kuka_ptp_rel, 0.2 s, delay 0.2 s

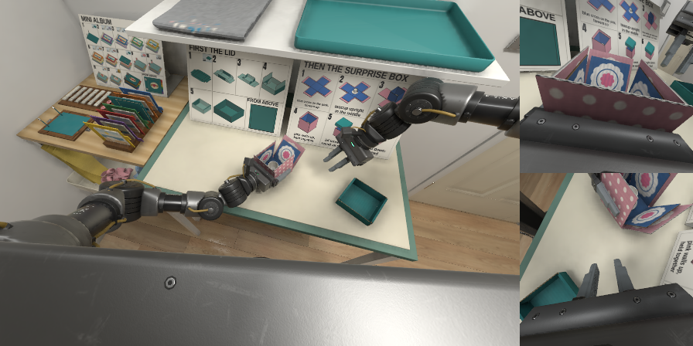R joints 89 45 -107 102 -51 16 33, 494 -213 98, -9 48 -87, 91 40 13, 28. L joints 40 24 -97 98 36 -22 -139, 524 -35 45, 72 -67 -17, -68 -73 0, 100. Torso joints 754. Base. Head 3 59. Camera 118 3 634, 52 3 -85, 6 -100 0

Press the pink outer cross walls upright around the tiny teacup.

R: PTP_REL {A1 1.85, A2 -0.95, A3 -2.75, A4 6.07, A5 -4.88, A6 -8.45, A7 -1.18}
L: GRIP(98.0)
